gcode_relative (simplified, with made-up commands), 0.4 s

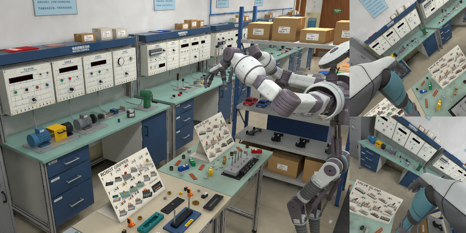R 675 126 584, 0 0 -100, 100 0 0, 119, tips 21 -13 152, 30 130 154, 6 130 155. L 529 593 645, 0 1 -100, -100 0 0, 119, tips 21 14 152, 30 -130 154, 6 -130 154. Base. Camera -677 2233 1169, 65 -68 -34, -72 -69 0

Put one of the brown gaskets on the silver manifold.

M100 (base) 21.8 38.0 2.9
